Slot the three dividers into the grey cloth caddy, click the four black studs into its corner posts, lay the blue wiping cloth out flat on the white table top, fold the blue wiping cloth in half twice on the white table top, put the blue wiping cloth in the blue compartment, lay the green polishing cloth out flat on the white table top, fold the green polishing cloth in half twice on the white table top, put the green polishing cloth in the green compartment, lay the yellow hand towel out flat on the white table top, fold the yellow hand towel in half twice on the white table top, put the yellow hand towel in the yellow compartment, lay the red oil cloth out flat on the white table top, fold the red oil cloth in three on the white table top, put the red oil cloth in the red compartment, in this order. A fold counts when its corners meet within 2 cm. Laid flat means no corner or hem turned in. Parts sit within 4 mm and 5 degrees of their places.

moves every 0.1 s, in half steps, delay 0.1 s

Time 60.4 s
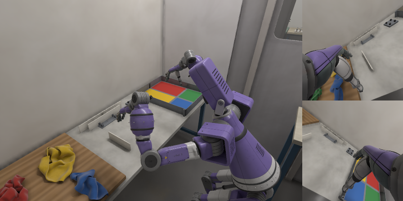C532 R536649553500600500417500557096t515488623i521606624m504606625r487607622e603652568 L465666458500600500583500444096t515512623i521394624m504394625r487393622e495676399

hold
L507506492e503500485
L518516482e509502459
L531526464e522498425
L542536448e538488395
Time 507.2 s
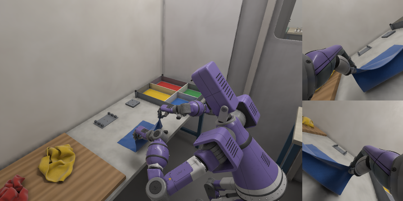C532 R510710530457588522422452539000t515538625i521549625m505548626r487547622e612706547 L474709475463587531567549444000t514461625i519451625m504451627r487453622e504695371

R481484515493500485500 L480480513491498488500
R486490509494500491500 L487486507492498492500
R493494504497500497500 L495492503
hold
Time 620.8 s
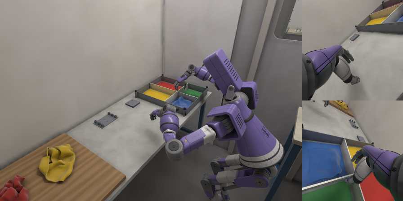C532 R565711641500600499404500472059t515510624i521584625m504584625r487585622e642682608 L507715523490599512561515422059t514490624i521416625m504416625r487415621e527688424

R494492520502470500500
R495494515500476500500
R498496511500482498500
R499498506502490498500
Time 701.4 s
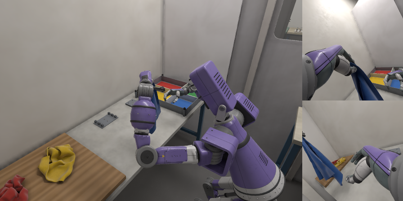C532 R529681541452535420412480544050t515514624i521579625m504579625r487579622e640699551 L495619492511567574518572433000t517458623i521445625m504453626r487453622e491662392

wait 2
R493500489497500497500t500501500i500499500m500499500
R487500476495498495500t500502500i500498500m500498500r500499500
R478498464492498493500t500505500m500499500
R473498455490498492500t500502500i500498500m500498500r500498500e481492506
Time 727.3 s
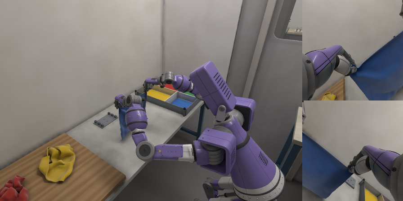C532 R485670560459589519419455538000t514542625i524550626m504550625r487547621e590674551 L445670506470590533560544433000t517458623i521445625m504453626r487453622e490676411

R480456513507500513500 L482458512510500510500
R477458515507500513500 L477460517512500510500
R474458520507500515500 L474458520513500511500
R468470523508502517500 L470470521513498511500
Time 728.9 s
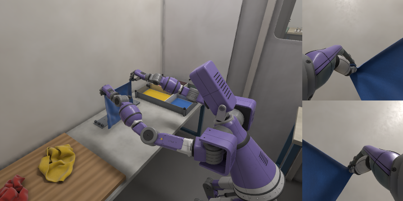C532 R456657582429560537447420528000t514542625i524550626m504550625r487547621e572670538 L416657528444561557543580457000t517458623i521445625m504453626r487453622e496672434

R493524506 L493524506
R502526500 L500526500
R507528494 L507528496
R519530485 L520526487500500498500
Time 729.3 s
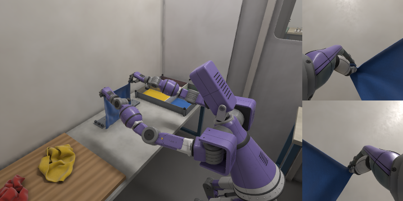C532 R454662582428559538448419527000t514542625i524550626m504550625r487547621e570672535 L415662530443559557541581459000t517458623i521445625m504453626r487453622e497674437

R532530477498498498500e541550530 L532526478498502498500
R539526473497498497500 L539524473498502498500e488546447
R541524470499498496500 L541524472497502497500
R539528471499498496500 L541528472497502497500
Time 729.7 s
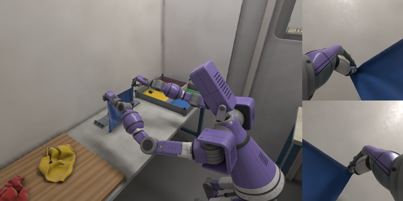C532 R461668578429560537447420528000t514542625i524550626m504550625r487547621e577682541 L422668525444560557542580457000t517458623i521445625m504453626r487453622e496684429

R537532473497498495500 L539530473497502497500
R539534471 L541534470497502497500
R542536468497498497500 L542536468497502497500
R542540466 L542542466
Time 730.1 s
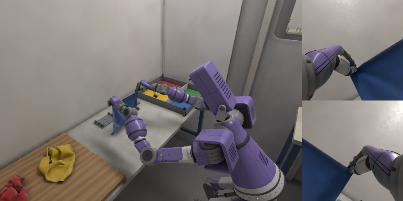C532 R470675571430562535444422528000t514542625i524550626m504550625r487547621e586692544 L431675518446562556543578455000t517458623i521445625m504453626r487453622e495693419

R540544467e543536507 L542544466498502498500
R540544467499498496500 L542548470495502497500
R542542468 L543544472
R541542470 L542542470
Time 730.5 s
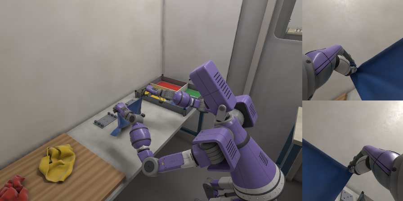C532 R479684564431564534443423528000t514542625i524550626m504550625r487547621e595700546 L440684511447564556544577453000t517458623i521445625m504453626r487453622e498702409

R539540473497500497500 L540542469498502498500
R541538470 L538542469497502497500
R542540468499498496500 L540546469
R541542470 L540544469498500498500e519524455
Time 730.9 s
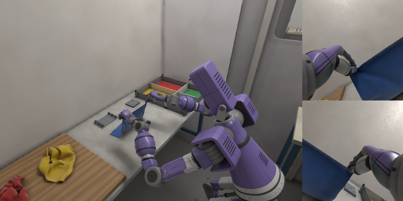C532 R488693557432565533441424529000t514542625i524550626m504550625r487547621e604707545 L449694504448565555545576452000t517458623i521445625m504453626r487453622e502709400

R541546472 L538542467498500498500
R541546472499500496500 L538540469498502498500
R541544470e543520492 L540540469498502498500
R541544470498498498500 L542540468497500497500
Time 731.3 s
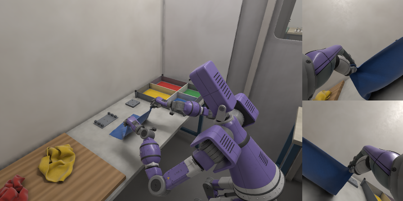C532 R497703551433567533440426529000t514542625i524550626m504550625r487547621e613714543 L458703497449567555545575451000t517458623i521445625m504453626r487453622e507715390

R542548470497498497500 L542542466
R544546470 L540544469498500498500
R544544468500500498500 L538546469498502498500
R541540470500500498500 L538542469498502498500
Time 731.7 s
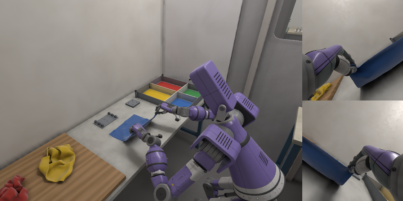C532 R507713544434568531438427529000t514542625i524550626m504550625r487547621e623719540 L467712490451568554546573450000t517458623i521445625m504453626r487453622e514719382

R539536473499500496500e541510491 L541542470498500498500
R539534473 L539540473498500498500
R535530474 L536536476
R532528477 L532532477e528508471
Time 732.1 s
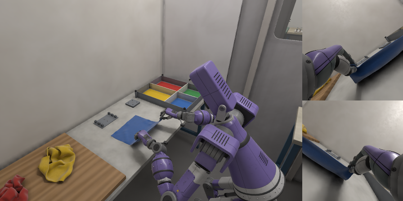C532 R516721538435570531437428529000t514542625i524550626m504550625r487547621e632722537 L476721484452569553546572448000t517458623i521445625m504452626r487453622e521723374

R532528477 L532532477
R532528477 L534530478
R532528477 L534528478
R530528477 L532528477
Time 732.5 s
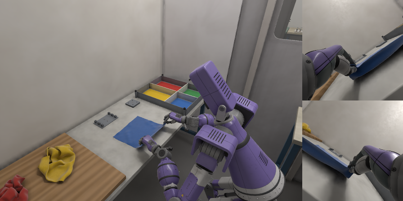C532 R523727532435569531437428529000t514542625i524550626m504550625r487547621e640725533 L483728479452570553546572448000t517458623i521445625m504453626r487453622e529725368

R530526477e531502485 L530526477
R524522480 L524520480
R519518483 L517514486
L509508494
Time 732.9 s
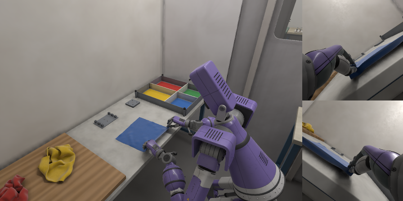C532 R529732528435570531437428529000t514542625i524550626m504550625r487547621e646726529 L489732474452570553546572448000t517458623i521445625m504453626r487453622e537727363

R502502498
L500502500
hold
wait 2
R504502499 L502502500
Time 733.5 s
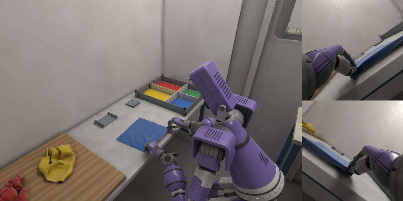C532 R529732527435570531437428529000t514542625i524550626m504550625r487547621e648726528 L490733474452570553546572448000t517458623i521445625m504453626r487453622e539727362

R505504497 L502504498
R509506494 L503506495500498500500
R512506491 L503506495500496500500
R516508488500502500500 L505506495
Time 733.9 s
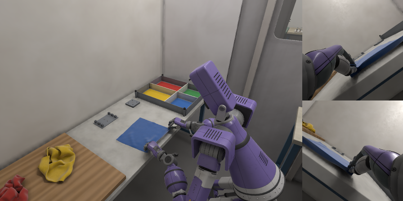C532 R531733526435570531437428529000t514542625i524550626m504550625r487547621e649727527 L490734473451570553547572449000t517458623i521445625m504453626r487453622e540727362

R516508488 L505508493500498500500
R512508491498502500500 L503508495500498500500
R509506496 L502506498
L502504498
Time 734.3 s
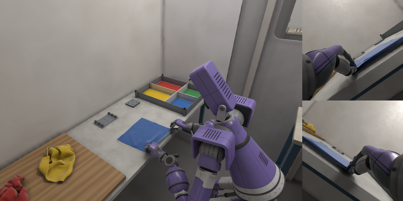C532 R534735524435570531438428531000t514542625i524550626m504550625r487547621e652727525 L491735472451569552548572450000t517458623i521445625m504453626r487453622e543729361

hold
R500500500
hold
Le491496498
Le470482492
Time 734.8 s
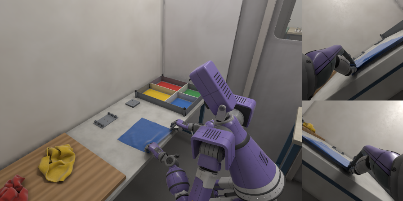C532 R534735524435570531438428531000t514542625i524550626m504550625r487547621e652727524 L491736472451570552548572450000t517458623i521445625m504453626r487453622e543729361

Le450466489
Le440458489
L500502500e441456493
R500500500 Le442454499
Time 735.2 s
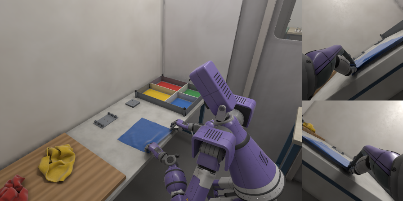C532 R534735524435570531438428531000t514542625i524550626m504550625r487547621e652728524 L491736472450570552548572450000t517458623i521445625m504453626r487453622e534723359

Le445454502
Le450456505
Le464468504
hold
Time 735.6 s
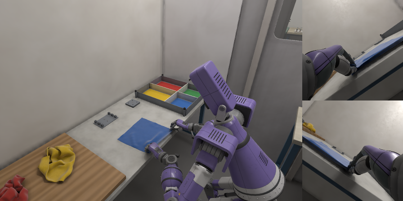C532 R534735524435570531438428531000t514542625i524550626m504550625r487547621e652728524 L491736472450569552548572450000t517458623i521445625m504453626r487453622e522713359

hold
hold
hold
R498498500t503518493i496489495m500495497r500501500 L498500500t499487495i500507497m501505497
R496496501t502512496i497493497m500497498r500503500 L497496503t499494498i500504499m501500498r500496500
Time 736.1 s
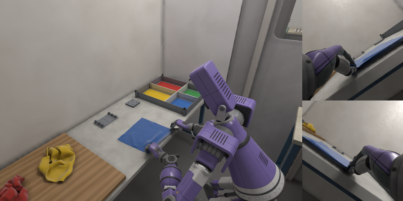C532 R534735524435570531438428531000t514542625i524550626m504550625r487547621e652728524 L491736472451570552548572450000t517458623i521445625m504453626r487453622e520711359

R497492503t501498499i498505500m500505500r500508500 L495492505t498506500i500496500m500489499r500488500
R497490503t502498500i499502500m500503500r500506500 L497490505t497505501i500499500m500492499r500492500
R500492498t502492500i499508500m500508500r500509500 L504490499t497511501i500493500m500487500r500492499
R507496494t501496500i499503499m500503500r500503501 L512494491t499506501i500496501m500494500r500496500
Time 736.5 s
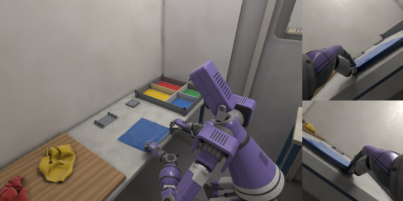C532 R533734524435570531437428531000t514540624i521554626m504554625r487553621e651728525 L491734473451570552548572449002t516461623i521443625m504445625r487444622e520711360

R512498491t500492500i500507499m500506500r500507501 L517496486t500509500i500492500m500492500r500491500
R514500491t500498500i500501500m500501500r500503500 L519498483t500503500i500498500m500498500r500495500
R514500491t500494500i500506500m500506500r500507500 L519500485t500507500i500493500m500493500r500492500
R514498491t500498500i500502500m500503500r500503500 L519500485t500503500i500497500m500497500r500497500
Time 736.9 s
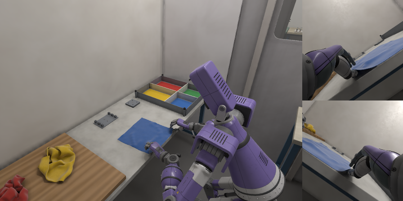C532 R535733522435570531438428531011t515533624i521560625m504559625r487560622e653727524 L494733470451570552548572449019t515470624i521436625m504436625r487436621e521710357

R512500491t500493500i500507500m500508500r500508500e510494500 L521500485t500507500i500493500m500493500r500492500
R514502491502500502500t500498500i500502500m500502500r500502500 L521502483502500502500t500502500i500498500m500498500r500498500
R519510485504500507500t500493500i500506500m500506500r500506500 L522510481505500505500t500507500i500493500m500493500r500493500
R524516480505500511500t500498500i500502500m500501500r500501500 L526516478508500508500t500503500i500498500m500498500r500498500e519502485
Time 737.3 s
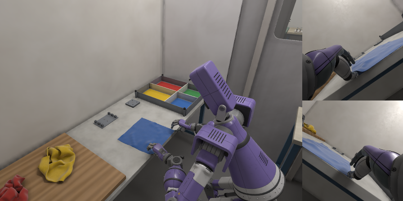C532 R538733520435569532438428530022t515528624i521565625m504566625r487566622e656726524 L498733467450569552548572450030t515476624i521430625m504430625r487430621e523708354

R520516481507500511500t500493500i500507500m500507500r500507500 L523516483508500508500t500508500i500493500m500493500r500493500
R515512486506500509500t500489500i500511500m500511500r500511500 L516514488508500507500t500511500i500489500m500489500r500489500
Rt500485500i500515500m500516500r500513500 L509508494t500516500i500484500m500484500r500485500
Rt500483500i500517500m500517500r500514500 L504504499r500488500
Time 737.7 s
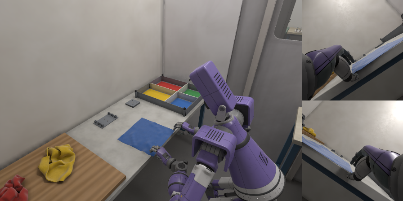C532 R542736517430563534444422527036t515522624i521572625m504573625r487573622e662727517 L503736463446563556543578454045t515483624i521423625m504423625r487422622e527709352

Rr500512500
R500500500
hold
R500502500500502502500t500498500i500501500m500501500r500502500 L498502500503500503500t500501500i500499500m500499500r500499500
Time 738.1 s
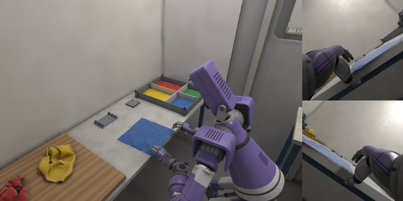C532 R543736517430562534444422527069t515505625i521589625m504589625r487589622e663727516 L503737463446563557543578455069t515495624i521411625m504411625r487411622e527710351

R496510501504502507500t500499500 L497510503506498507500
R492518502507502515500t500498500i500502500m500502500r500502500 L497520505510498510500t500502500i500498500m500498500r500498500
R490528502511502520500e497518466 L498528509516498515500
R490534502512502524500t500498500i500502500m500502500r500502500 L498534511520498518500t500502500i500498500m500498500r500498500
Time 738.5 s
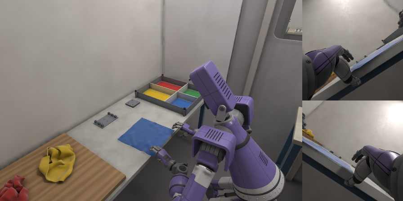C532 R542738517427557537449418525072t515503624i521590625m504590625r487591622e663729512 L503739464443557559540582459071t515496624i521410625m504410625r487410622e529713352

R488538501512502526500 L498536511521498520500
R484532502511502522500 L496530511518500518500
R479524507509502514500 L490524512513500511500r500499500
R476516512504500507500 L487518513505500505500
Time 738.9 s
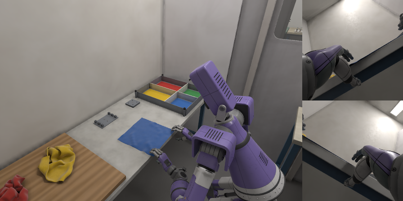C532 R539745518419540543465408518075t515502625i521592625m504592625r487593622e659734508 L502745466435539565528592472075t514498624i521408625m504408625r487408622e534722358

R479514515 L488512509
R485514514500500500500 L491512506
R493516508 L497514503
R498516502 L500514502
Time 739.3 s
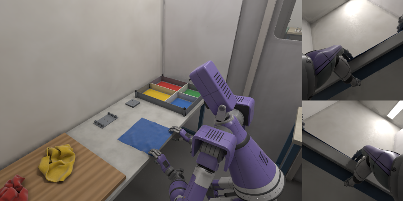C532 R534748520417536543468407517075t515502625i521592625m504592625r487593622e653736509 L499748468434536566525593474075t514498624i521408625m504408625r487407622e535724361

R500512500 L500512500
R502510498 L498510500
Li499502501
Rm500496500 Li499503501
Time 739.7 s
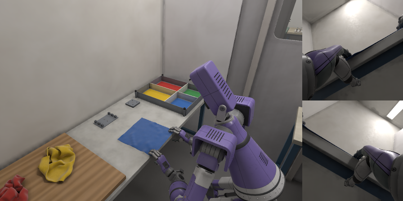C532 R534750521417535544469407516078t515502625i521595625m504595625r487594622e653736509 L499750468434536566525593475078t514498624i521405625m504405625r487406621e535725362

Ri500496500 Li499504501m500504501
Rm500495500 Li500505501m501505501r501502500
Ri500495501m500494500
R505506497r501498500 L502506498i500506500m501506500r501503500
R509506494i500494501m500493500 L503506497i500506500m500506500
R510506492r501498499 L505506495i500507500m500507500
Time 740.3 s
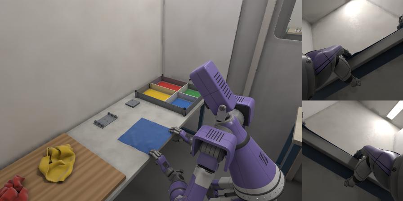C532 R535750520417535544469406516078t515501624i521595625m504595625r488594622e653736509 L499750468434535566525594475078t514498624i521405625m505405625r488406621e535725362

R510506492m500492500 L507508494r499503501
R510506492i500494501 L507508494m500507500
R510506492i500493501 L505508497i499507501m500508500
R510508492m501492500r499499501 L505508495r500503500
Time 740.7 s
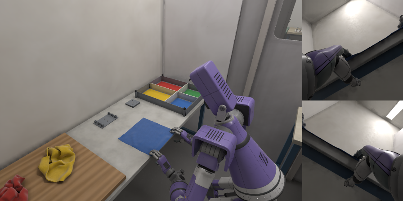C532 R537750519417535544469406516078t515501624i521594625m504594625r488593621e655735509 L500750467434535566525594475077t514498624i521406625m504406625r487407622e535725361

R510508492 L507508494m500508500
R510508492m501491500 L507508496i500508501
R508508492i499493500m500491500 L505508497m500508500
hold
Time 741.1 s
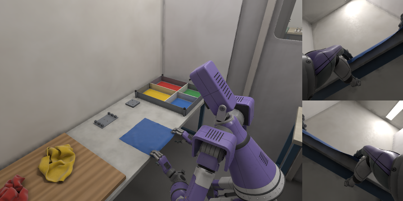C532 R539750517417535544469406516077t515501624i521593626m504594625r487593622e656735508 L501750467434535566525594475077t514498624i521407625m504406626r487407622e536725361

Ri499493500m500491500 Lm500508499
Ri500493500m500491500
Lm500509499
Rm500490500
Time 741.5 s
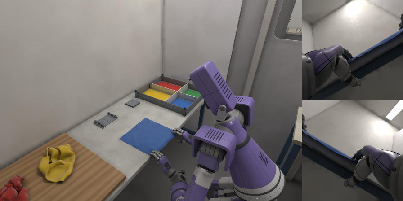C532 R539750517417535544469406516076t515501624i521592625m504593625r487592622e657735508 L502750467434535566525594475076t514498624i521407625m504407625r487408622e536725360

Ri500493501 Li500508500
R502508500t500502500i500494501m500495500r500497500 Lt501497500i500504500m500504500r500504500
R502504502t500503500i500495501m500498500r500494500 L500504498t501494500m500503500r500505500
R501498506t501507501i500493501 L498500498t500497500i500501500m500501500r500502500
R500490510t500503500i500499500m500501500r500496500 L494490499t500494500r500505500
R500482510t500506500m500501500r500493500 L492482500t500492500r500508500
R500476510t500508500r500489500 L492476500t500493500i500502500r500507500
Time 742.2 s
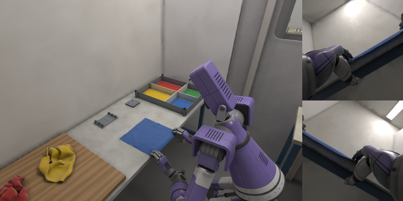C532 R539749518418536544468407517069t515507625i521590626m504592625r487588622e658734509 L501749466434536566525593474071t515494624i521408625m504408625r487410622e535724360

R500476508t500509500r500488500 L496478499i500505500m500503500r500502500
R503480503t500509500r500488500 L500482498t500499500i500503500m500502500r500502500
R503484497t500509500r500489500 L502484498t500495500i500507500m500507500r500507500
R505486497t500509500r500489500 L503484495t500490500i500511500m500512500r500512500e491490496
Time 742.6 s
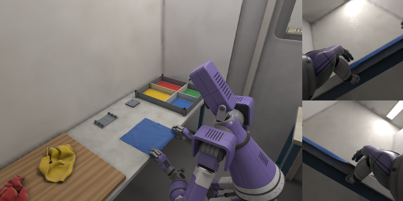C532 R540744519418536543468407517062t515515625i521591625m504593625r487575622e659733510 L500744466435537566526593474061t515487624i521412625m504410625r487416622e534722358

R503486497t500509500r500494500 L503486495t500490500i500513500m500512500r500512500
R504486499t500510500r500494500 L503486495t500491500i500512500m500512500r500512500
R504486499t500504499r500494500 L503486497t500499500i500505500m500505500r500505500
R504488499t500504499 L502486498t500499500i500504500m500505500r500505500
